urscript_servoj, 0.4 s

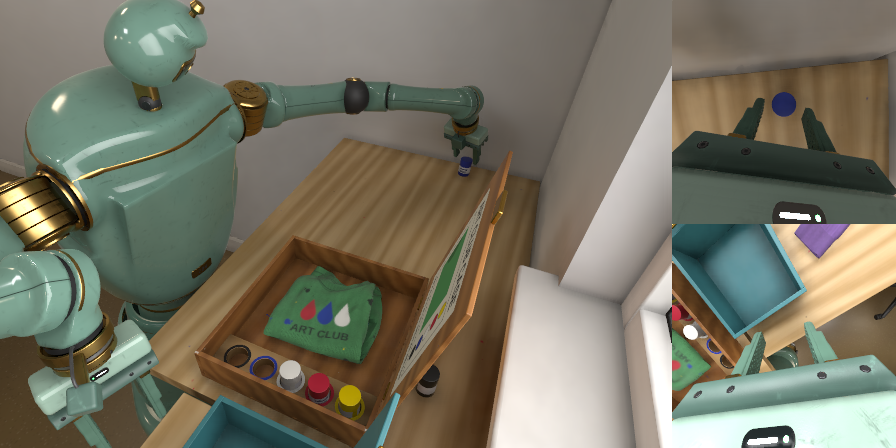R joints 143 78 -111 130 -123 110 28, 447 -345 163, 23 -5 -97, -22 -97 0, 55. L joints 85 69 -61 59 88 -101 -83, 543 701 68, 8 41 -91, 98 -20 0, 53. Torso joints 182. Base. Camera 778 -419 672, -40 67 -63, 85 53 1
servoj([2.4878, 1.3610, -1.9332, 2.2764, -2.1484, 1.9257, 0.4953]) # right
rq_move(126) # right
servoj([1.4847, 1.2064, -1.0629, 1.0226, 1.5285, -1.7606, -1.4455]) # left
rq_move(131) # left
set_torso([0.182])
set_base([0.000, 0.000, 0.0000])

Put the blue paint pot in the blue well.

servoj([1.4476, 1.1872, -1.0700, 0.9781, 1.4873, -1.6859, -1.4650]) # left
rq_move(108) # left
set_base([0.000, 0.000, -0.0005])
